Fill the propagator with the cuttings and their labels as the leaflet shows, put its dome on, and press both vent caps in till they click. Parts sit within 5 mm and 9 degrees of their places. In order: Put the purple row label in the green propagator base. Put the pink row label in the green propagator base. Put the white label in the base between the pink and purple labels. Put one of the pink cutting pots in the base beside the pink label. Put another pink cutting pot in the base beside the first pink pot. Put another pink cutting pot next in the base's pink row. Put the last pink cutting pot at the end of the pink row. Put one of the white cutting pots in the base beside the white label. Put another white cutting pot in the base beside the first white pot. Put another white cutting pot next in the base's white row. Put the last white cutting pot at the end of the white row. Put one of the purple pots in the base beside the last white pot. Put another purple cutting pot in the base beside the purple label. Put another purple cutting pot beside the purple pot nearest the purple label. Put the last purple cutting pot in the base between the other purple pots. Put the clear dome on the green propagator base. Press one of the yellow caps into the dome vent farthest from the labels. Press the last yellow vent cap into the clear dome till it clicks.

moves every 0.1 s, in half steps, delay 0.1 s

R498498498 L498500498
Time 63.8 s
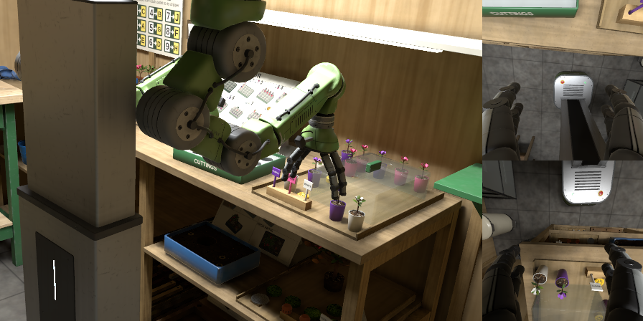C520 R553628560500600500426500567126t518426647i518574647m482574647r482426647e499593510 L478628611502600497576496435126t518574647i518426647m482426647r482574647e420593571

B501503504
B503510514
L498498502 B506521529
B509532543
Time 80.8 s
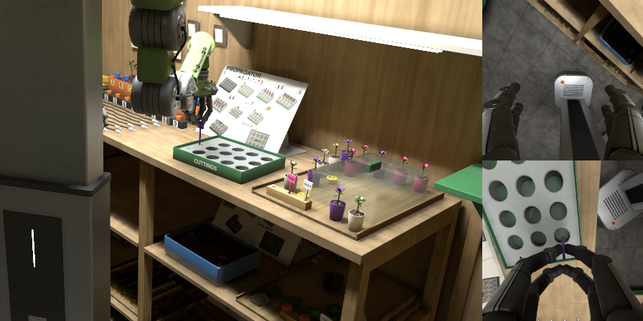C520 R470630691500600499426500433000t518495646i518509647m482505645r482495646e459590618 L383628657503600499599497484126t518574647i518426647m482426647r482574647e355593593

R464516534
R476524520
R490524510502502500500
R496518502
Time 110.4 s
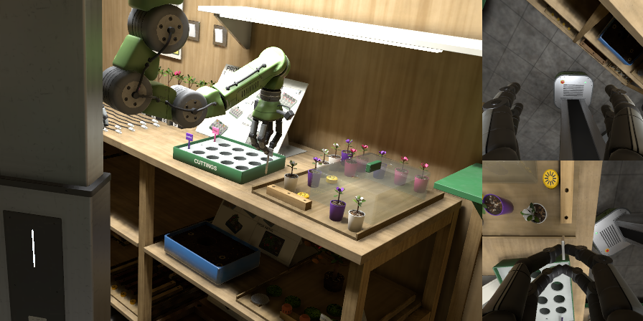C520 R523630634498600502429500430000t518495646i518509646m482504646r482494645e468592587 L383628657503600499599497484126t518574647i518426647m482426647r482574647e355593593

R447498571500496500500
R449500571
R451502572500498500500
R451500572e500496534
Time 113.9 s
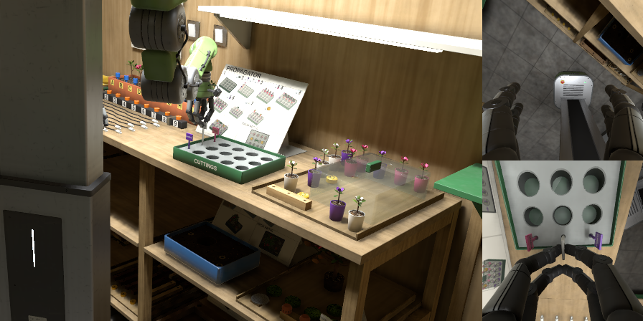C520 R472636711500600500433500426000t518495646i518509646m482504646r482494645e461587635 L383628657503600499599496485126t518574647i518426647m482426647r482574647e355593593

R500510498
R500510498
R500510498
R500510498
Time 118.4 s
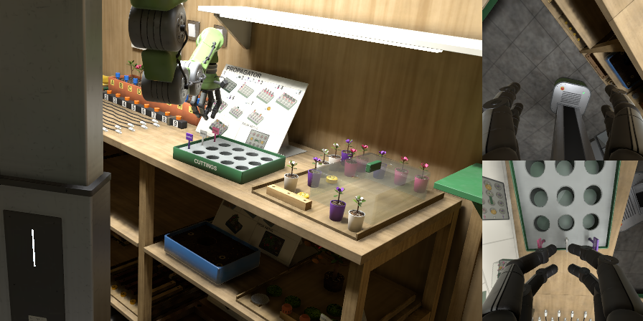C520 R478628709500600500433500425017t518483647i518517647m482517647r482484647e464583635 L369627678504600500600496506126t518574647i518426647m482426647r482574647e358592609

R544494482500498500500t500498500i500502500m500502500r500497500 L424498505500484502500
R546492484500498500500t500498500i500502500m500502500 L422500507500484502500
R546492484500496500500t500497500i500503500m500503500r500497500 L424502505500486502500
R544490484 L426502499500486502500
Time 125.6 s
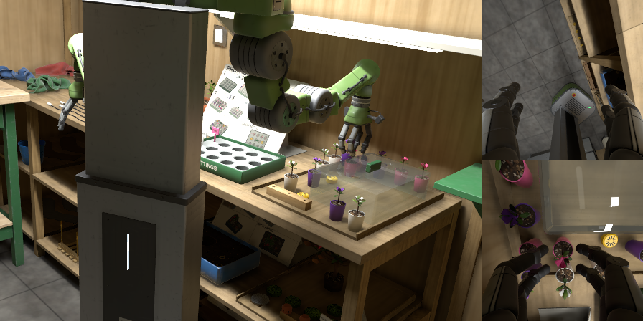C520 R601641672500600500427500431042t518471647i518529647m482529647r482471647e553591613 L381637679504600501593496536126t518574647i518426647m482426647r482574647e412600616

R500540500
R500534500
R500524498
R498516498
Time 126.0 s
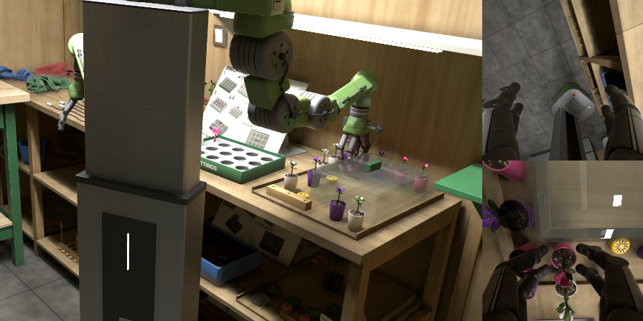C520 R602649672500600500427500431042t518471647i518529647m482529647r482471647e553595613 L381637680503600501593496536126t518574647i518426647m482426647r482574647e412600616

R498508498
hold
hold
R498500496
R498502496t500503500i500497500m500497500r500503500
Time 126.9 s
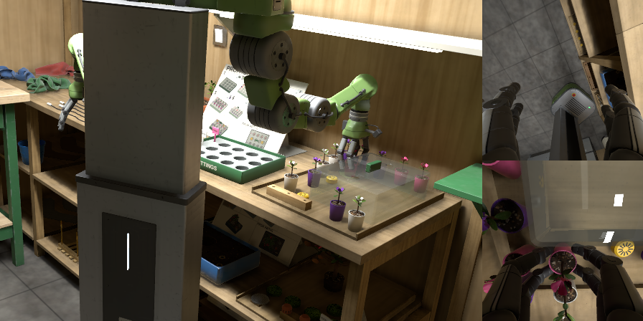C520 R601651672500600500427500431024t518481647i518520647m482521647r482480647e552597612 L381637679504600501593496536126t518574647i518426647m482426647r482574647e412600616

Rt500505497i500491496m500490496r500509496
R500500496t500506497i500489495m500488495r500512495
Ri500491497
Rt500506498r500511496
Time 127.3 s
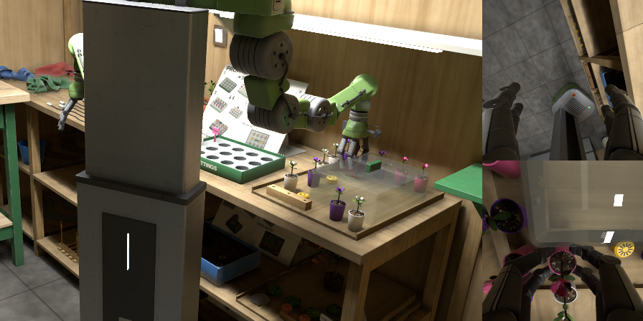C520 R601651671500600500427500431020t518482646i518518646m482520646r482480647e552597612 L381638680503600501593496536126t518574647i518426647m482426647r482574647e412600616

hold
hold
R498486500
R498472500
R498454500
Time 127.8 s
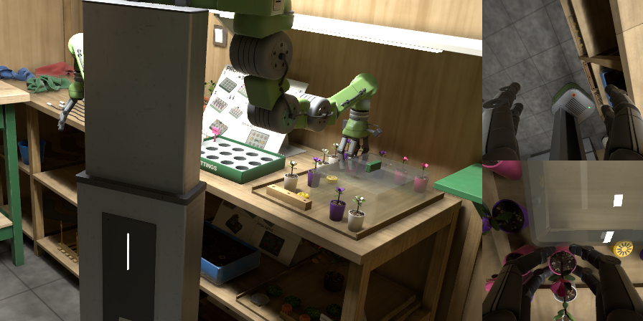C520 R601649672500600500427500431020t518482646i518518646m482520646r482481646e553596612 L381637680503600501593497536126t518574647i518426647m482426647r482574647e412600616

R498442498
R498424498
R494414500
R472428510t500507497i500490496m500487495r500513495
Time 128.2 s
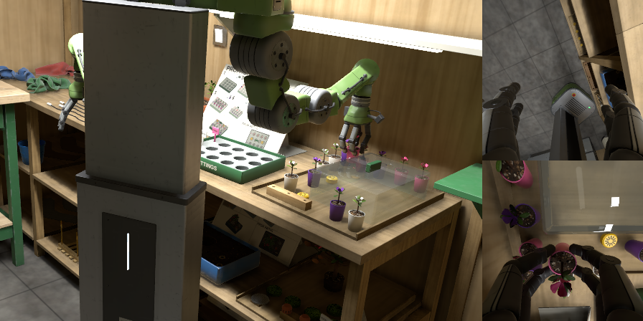C520 R601637672500600500427500431020t518482646i518518646m482520646r482481646e553591613 L381637679503600501593497536126t518574647i518426647m482426647r482574647e412600616

R446454519500500500500t500508497i500488496m500486495r500514495
R424480527t500509497i500487495m500484494r500516494
R416492531500498500500
R412500533
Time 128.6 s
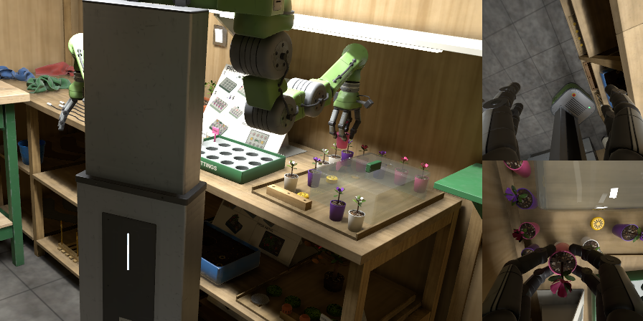C520 R590628676501600501427501431019t519483646i518518646m482519646r482481646e548587614 L381637679503600501593497536126t518574647i518426647m482426647r482574647e412600616

R414500533500498502500
R414500531500496502500t499504498i500492497m500489496r500511496
R414502529
R414502529
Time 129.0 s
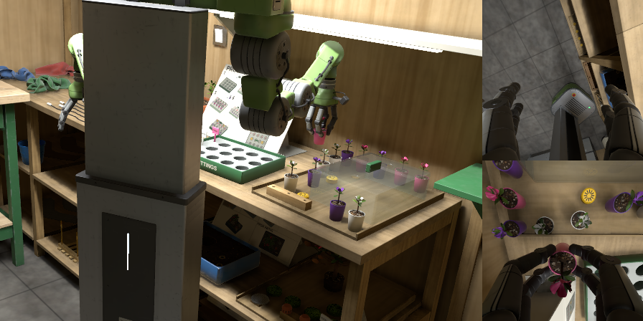C520 R572629683500600501429501430019t519482646i518518646m482519646r482481646e540589616 L381638680503600501593497536126t518574647i518426647m482426647r482574647e412600616

R414500531500498500500i501493498m501490496
R414502531500496500500
R414504531500496502500
R414502533
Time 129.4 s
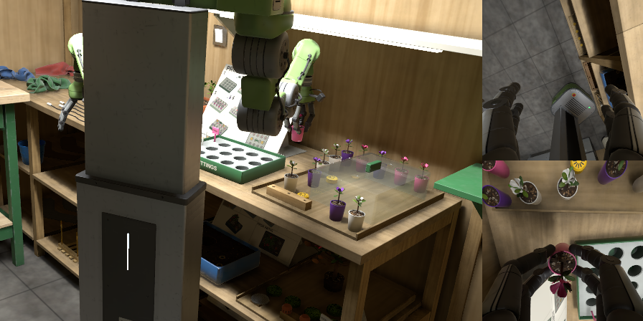C520 R554630690501600500430501428020t518482646i518518646m482519646r482481646e532590619 L381638680503600501593497536126t518574647i518426647m482426647r482574647e412600616

R414498533500498502500
R416498531500496500500
R418500531502496500500
R418500531
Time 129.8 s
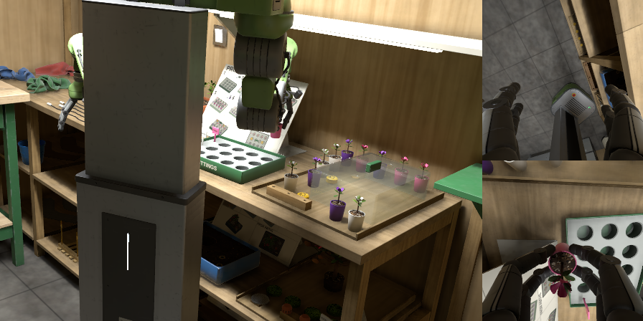C520 R536630697500600500432500427020t518482646i518518646m482520646r482481646e524590623 L381638680503600501593497536126t518574647i518426647m482426647r482574647e412600616

R418500531502498502500t500506498i501492497m501489496r501512496
R418498531500496502500i501491497m501488496r501513495
R418498531t500507498i501490497m501487496r501514495
R416500531502498500500t499508497i501488496m501485495r501515494
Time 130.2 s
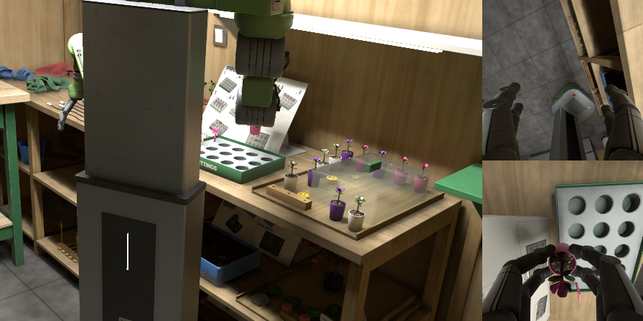C520 R519630704500600500433500426019t519483645i518518646m482519646r482481646e517590628 L380638680504600501593496536126t518574647i518426647m482426647r482574647e412600616

R416504531i501488495m501484494r501516494
R422518529i501488495m501484494r501516494
R432534527i501488495m501484494r501516494
R454548520i501488496m501484494r501515494
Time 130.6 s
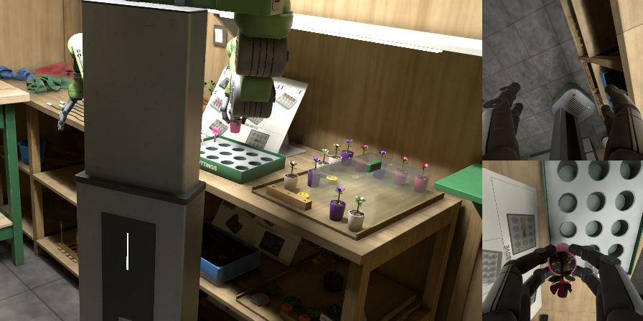C520 R502633711500600500434500425018t518483645i518517645m482519646r482481646e509588634 L380638680504600501593496536126t518574647i518426647m482426647r482574647e412600616

R476552510
R492546502
R498532500
R500516498
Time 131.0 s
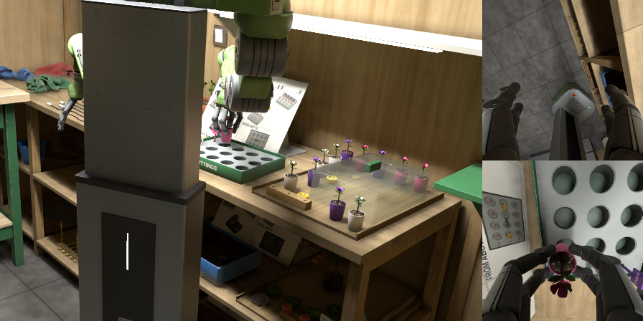C520 R496643713500600500434500425018t518483645i518517645m482519646r482481646e506591636 L380638680504600501593496536126t518574647i518426647m482426647r482574647e412600616

R500506496t500504499i501493498m501490497r501510497
Ri501493498m501490497r501510497
Ri501493498m501489497r501511497
Ri501493498m501490497r501511496
Ri501493498m501490497r501512496
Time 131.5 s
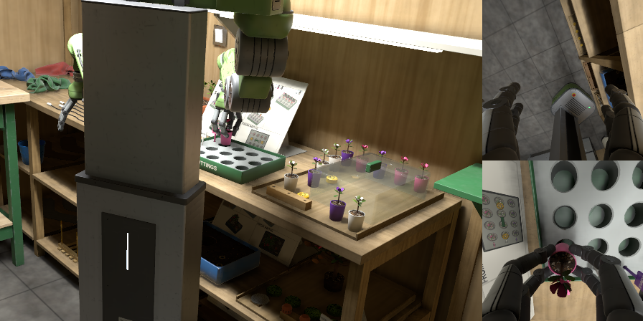C520 R496645713500600501434500425019t519483646i518518646m482519646r482481646e505592636 L380638680504600501593496536126t518574647i518426647m482426647r482574647e412600616

R504498496t499505498i501493498m501490496r501512496
R506498496i501493497m501489496r501512496
Ri501493497m501489496r501511496
R502496496i501493498m501489497r501511496
Ri501493498m501489496r501512496
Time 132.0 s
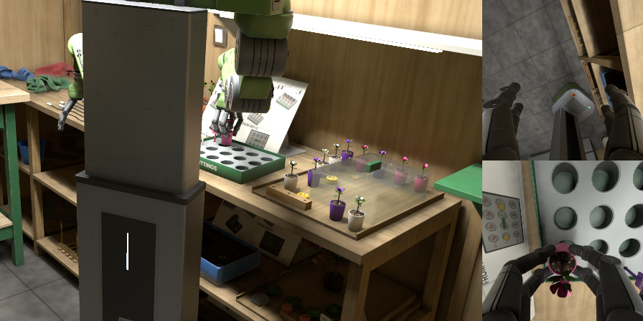C520 R497645713500600501434500425019t519483646i518518645m482519646r482481646e506592636 L380638680504600501593496536126t518574647i518426647m482426647r482574647e412600616

Ri501493498m501489496r501511496
Ri501493498m501489496r501511496
R500500496i502493498m502489497r502511496
R500502496i502493498m502489496r502511496
R498506494i502493498m502489496r502511496
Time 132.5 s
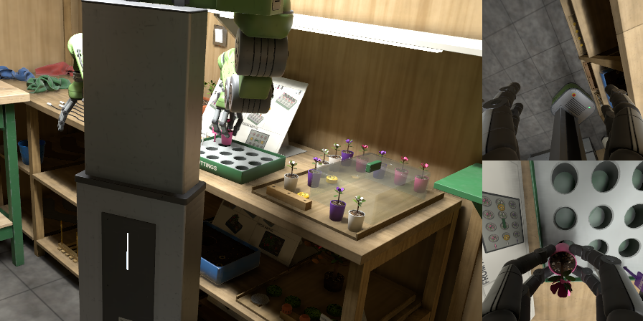C520 R497644713500600501434500425019t519483646i518518646m482519646r482481646e506592636 L380638680504600501593496536126t518574647i518426647m482426647r482574647e412600616

R496506494i502493498m502489497r502511497
R494508494i502493498m502489497r502511497
R496506494i502493498m502489497r502511497
R498508494i502493498m502489496r502511496
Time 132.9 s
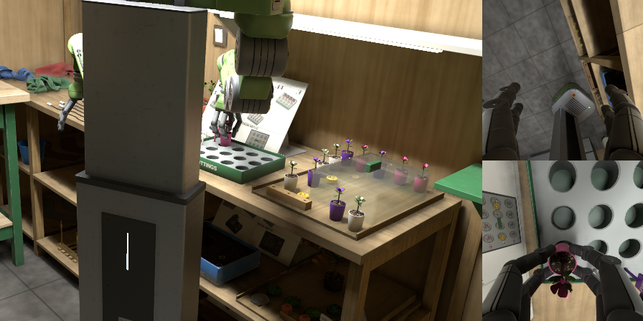C520 R496646713500600501434500425019t519483646i518518646m482520646r482481646e505593635 L380638680504600501593496536126t518574647i518426647m482426647r482574647e412600616

R498508494i502493498m502489496r502511496
R498510494i502493498m502489496r502511496
R500510496i502493498m502489496r502511496
R502510498i502493498m502489496r502511496
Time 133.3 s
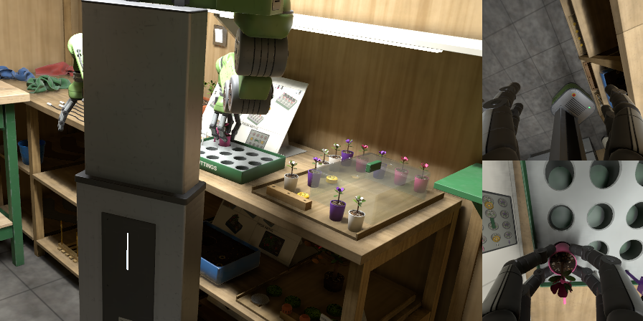C520 R495648712500600501434500425019t519483646i518518646m482520646r482481646e505595635 L380638680504600501593496536126t518574647i518426647m482426647r482574647e412600616

R502510498i502493498m502489496r502511496
R502512498i502493498m502489496r502511496
R502510496i502493498m502489496r502511496
R500510496i502493498m502489496r502511496
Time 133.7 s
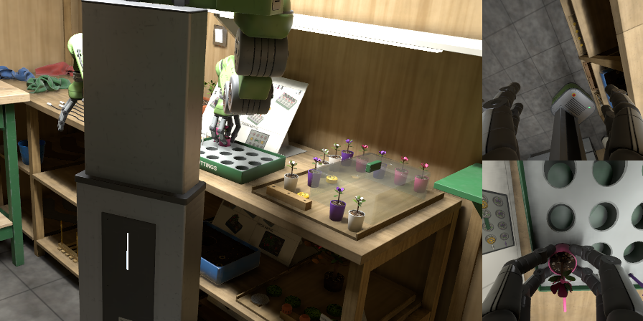C520 R495651712500600501434500425019t519483646i518518646m482520646r482481646e505595635 L380638680504600501593496536126t518574647i518426647m482426647r482574647e412600616

R500510496t499504499i502493498m502489496r502511496
R500508496i502493498m502489496r502511496
R502498496t499505498i502491497m502487496r502513495
Rt499506498i502491497m502487496r502514495
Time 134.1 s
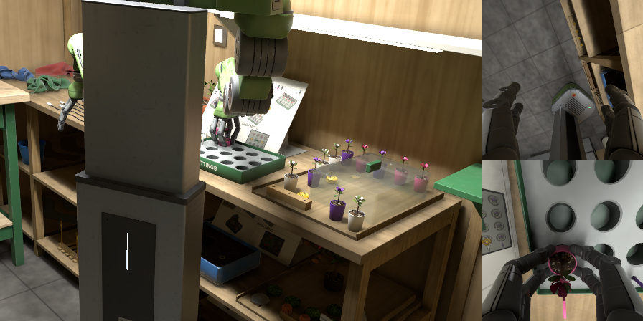C520 R495652712500600501434501425019t518482646i518518646m482519646r482481646e505596634 L380638679504600501593496536126t518574647i518426647m482426647r482574647e412600616

Ri502491497m502487496r502514495
Ri502491497m502487495r502514495
Ri502491497m502487495r502514495
Ri502491497m502487495r502514495
Rt500504498i501494498m501491497r501510497
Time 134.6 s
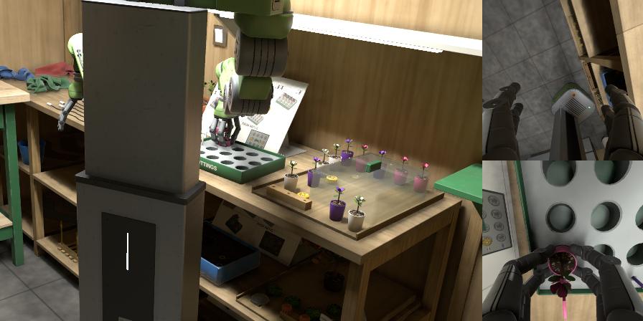C520 R495652712500600501434500425019t518483646i518517646m482519646r482481646e505596634 L380638680504600501593496536126t518574647i518426647m482426647r482574647e412600616

R502498498498500500500t500501499i500498499m500497499r500503499
Rt500499500i500501500m500501500r500499500
Rt500499500i500501500m500501500r500499500
Rt500498500i500502500m500502500r500498500
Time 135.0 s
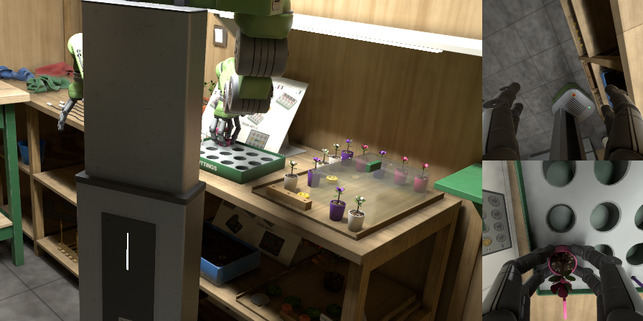C520 R495652712500600500434500425021t519482646i518519646m482521646r482480646e505595635 L380638680504600501593496536126t518574647i518426647m482426647r482574647e412600616

Rt500497500i500502500m500502500r500497500
Rt500492500i500507500m500507500r500493500
R500498496t500491501i500508501m500508501r500491501
Rt500494501i500506501m500508501r500492501
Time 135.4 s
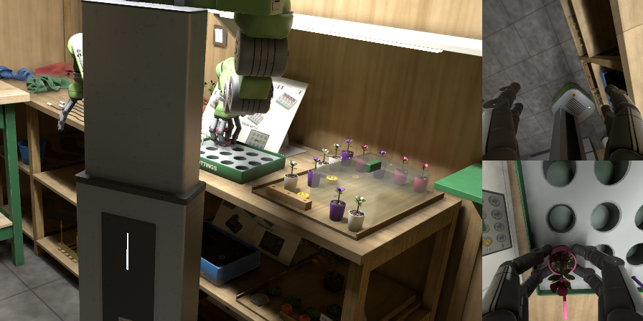C520 R495652712500600500434500425032t519476646i518524646m482525646r482476646e505595635 L380638680504600501593496536126t518574647i518426647m482426647r482574647e412600616

Rt500498501m500506501r500494501
Rr500496500
Rm500503500r500497500
hold
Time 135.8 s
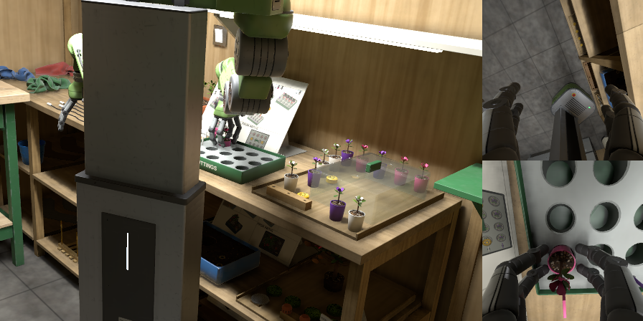C520 R495652712500600500434500425040t519472647i518528647m482531647r482469646e505595635 L380638680504600501593496536126t518574647i518426647m482426647r482574647e412600616

Rr500502500
Rm500500501
R502498498r500503501
R502490498
R502480496m500498500r500502500
R500466496m500497500
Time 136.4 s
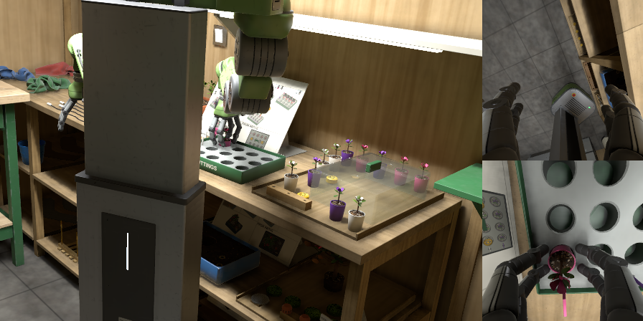C520 R495651712500600500434500425040t519472647i518528647m482532647r482471647e505595635 L380638680504600501593496536126t518574647i518426647m482426647r482574647e412600616

R500456496m500497500
R498446496
R500438496
R506436496m500499499
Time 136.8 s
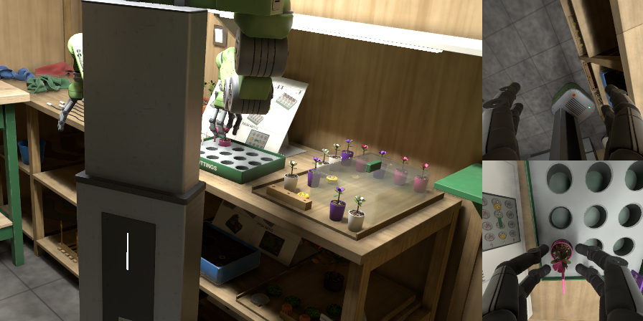C520 R495642712500600500434500425040t519472647i518528647m482529647r482472647e505593635 L380638680504600501593496536126t518574647i518426647m482426647r482574647e412600616

R516442494
R536464488
R554484485500502500500
R564498483500512502500
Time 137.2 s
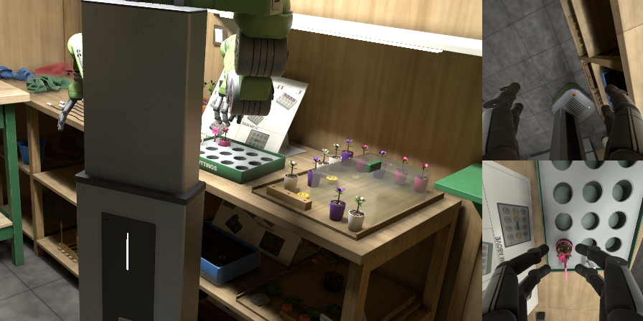C520 R500633711500600500433500425040t519472647i518528647m482528646r482472647e506588635 L380638680504600501593496536126t518574647i518426647m482426647r482574647e412600616

R566500483502522500500
R564500483502530500500
R562498481502534500500
R564500481502534500500
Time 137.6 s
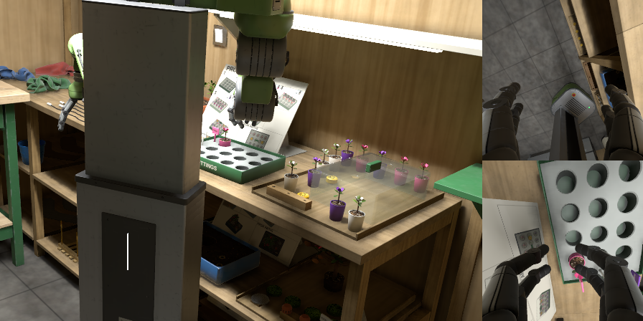C520 R513632708499600502422501437040t519472647i518528647m482528646r482472647e513591632 L381638680504600501593496536126t518574647i518426647m482426647r482574647e412600616

R566498483502534500500
R566498485502536500500
R564498483502536500500
R564496481502536500500
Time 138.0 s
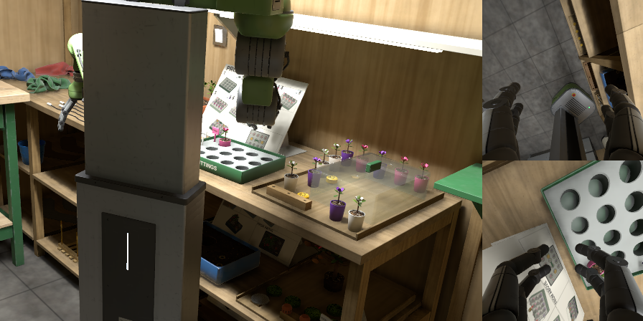C520 R527632705500600503409501459040t519472647i518528647m482528646r482472647e519594629 L380638680504600501593496536126t518574647i518426647m482426647r482574647e412600616

R564494481502534498500i500501500m500501500r500499500
R564496483502534498500
R564498483502534500500
R566500483504536500500
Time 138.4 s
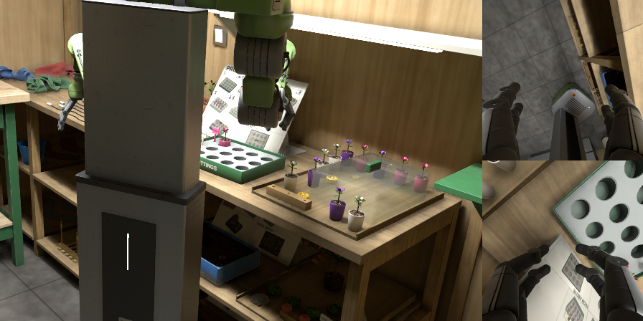C520 R540632702501600505402502483040t519472647i518528647m482528646r482471647e524596627 L380638680504600501593496536126t518574647i518426647m482426647r482574647e412600616

R568498481504536500500
R566498481502534500500
R564496481502534500500t500499500
R562496481502534500500
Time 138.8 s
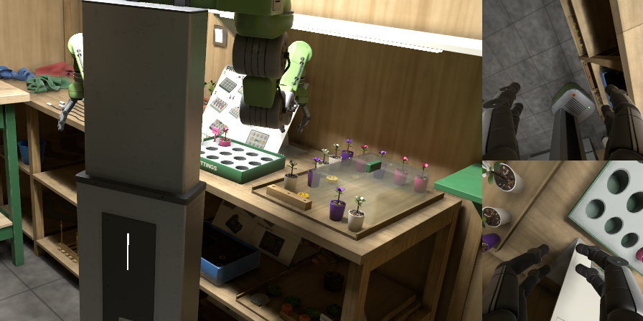C520 R554632699502600507400502508041t519472647i518528647m482529646r482471647e531598625 L381638680504600501593496536126t518574647i518426647m482426647r482574647e412600616

R562496483504534498500
R562498483504534498500
R562498481502536500500
R560498481502536500500
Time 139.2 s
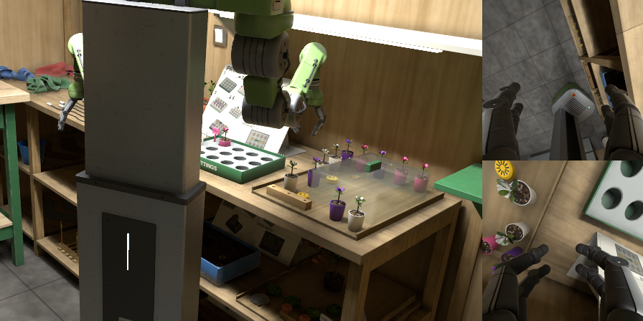C520 R567631696505600508405502532041t519471647i518528647m482529646r482471647e536599624 L381638680504600501593496536126t518574647i518426647m482426647r482574647e412600616

R560498481502534500500
R562498483504534500500
R564496485504536500500
R566498485504536498500
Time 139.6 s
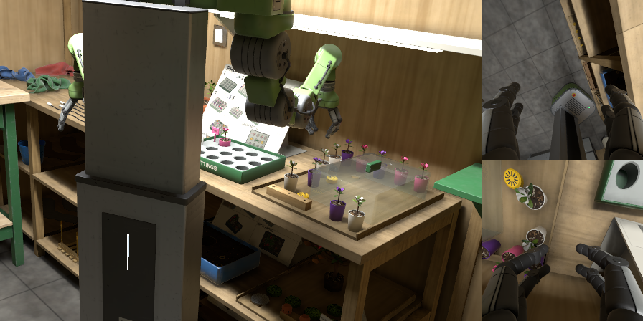C520 R580631693506599509416500555041t519471647i518528647m482529646r482471647e542598623 L381638680504600501593496536126t518574647i518426647m482426647r482574647e412600616

R564498485502534498500
R562500483502532500500
R562498481502528500500
R562500481502516498500
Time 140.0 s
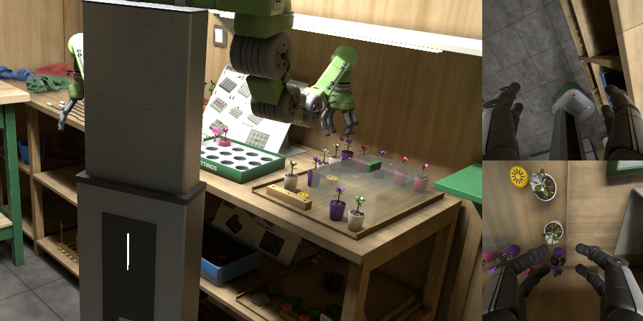C520 R594631690508599508432499573042t519471647i518528647m482529646r482471647e549597623 L381638680504600501593496536126t518574647i518426647m482426647r482574647e412600616

R562500483502506498500
R560500481
R560498481
R552500485
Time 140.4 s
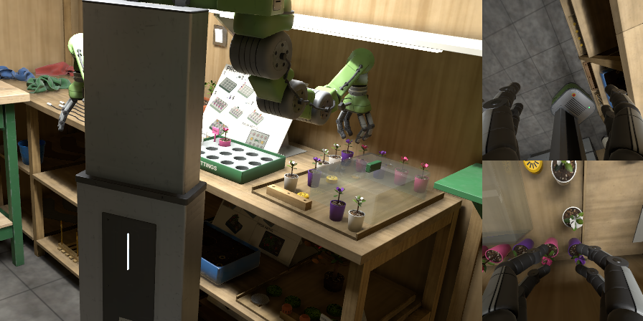C520 R607632686509599508436499576042t519471647i518528647m482529646r482471647e555594622 L381638680504600501593496536126t518574647i518426647m482426647r482574647e412600616

R540504488
R528506492
R518508496
R510504498
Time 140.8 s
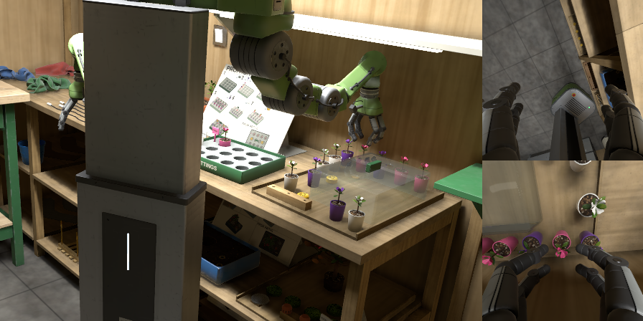C520 R615633685509599509435499576042t519471647i518528647m482529646r482471647e560591622 L381637679503600501593496536126t518574647i518426647m482426647r482574647e412600616

hold
hold
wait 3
R496498498
R494498498
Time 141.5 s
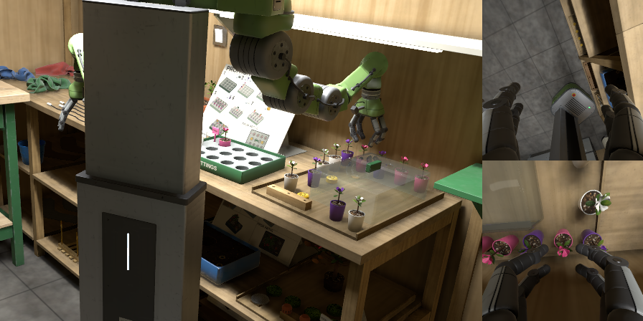C520 R616633685509599509435499576042t519471647i518528647m482529646r482471647e561591622 L381637679503600501593496536126t518574647i518426647m482426647r482574647e412600616

hold
hold
hold
R498504498
R498510500
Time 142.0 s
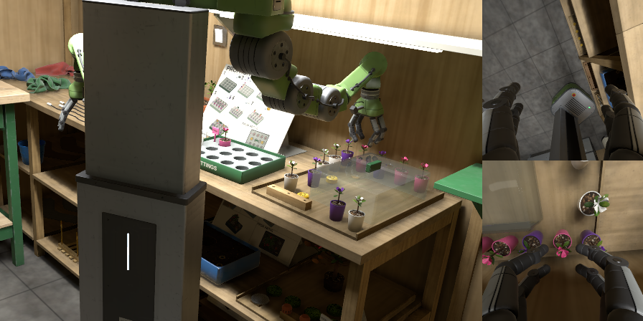C520 R616633685509599509435499576042t519471647i518528647m482529646r482471647e561591621 L381637679504600501593496536126t518574647i518426647m482426647r482574647e412600616

R496518500
R494524498
R496532498
R498536498
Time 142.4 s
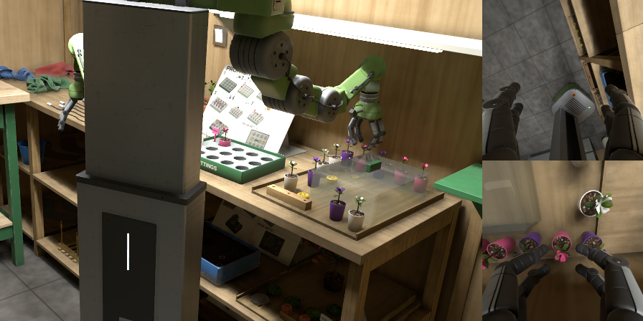C520 R615637685509599509435499576042t519471647i518528647m482529646r482471647e560593621 L381637680503600501593496536126t518574647i518426647m482426647r482574647e412600616

R498540498
R498540498
R498534500
R498526500500500498500
